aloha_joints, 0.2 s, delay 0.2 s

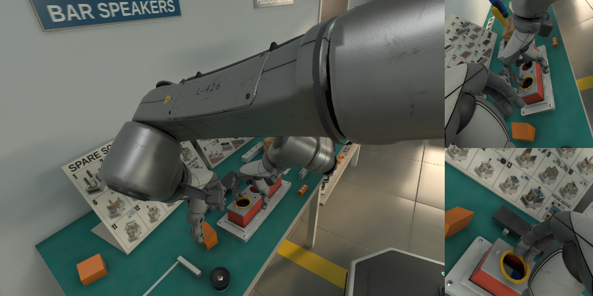R joints 86 -9 -94 72 48 -84 117, 575 278 92, 2 0 -100, 99 -16 2, 65, tips 12 11 134, 26 92 135, 7 93 135, -11 43 71. L joints 84 89 -96 88 144 -63 -81, 566 486 218, 0 0 -100, -21 98 0, 66, tips 12 -10 134, 26 -92 135, 7 -92 135, -11 -44 71. Torso joints 705. Base. Camera 347 744 565, 48 -73 -49, -86 -49 -11
[1.460, 1.560, -1.671, 1.544, 2.509, -1.093, -1.407, 0.64, 0.012, -0.010, 0.134, 0.026, -0.092, 0.135, 0.007, -0.092, 0.135, -0.011, -0.044, 0.071, 1.495, -0.152, -1.645, 1.251, 0.838, -1.465, 2.036, 0.63, 0.012, 0.011, 0.134, 0.026, 0.092, 0.135, 0.007, 0.093, 0.135, -0.011, 0.043, 0.071, 0.705, 0.000, 0.000, 0.000]

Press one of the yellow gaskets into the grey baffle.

[1.460, 1.561, -1.671, 1.544, 2.508, -1.092, -1.406, 0.64, 0.012, -0.010, 0.134, 0.026, -0.092, 0.135, 0.007, -0.092, 0.135, -0.011, -0.044, 0.071, 1.493, -0.152, -1.641, 1.175, 0.841, -1.418, 1.977, 0.47, 0.013, 0.018, 0.134, 0.026, 0.083, 0.135, 0.007, 0.083, 0.135, -0.011, 0.043, 0.072, 0.705, 0.000, 0.000, 0.000]
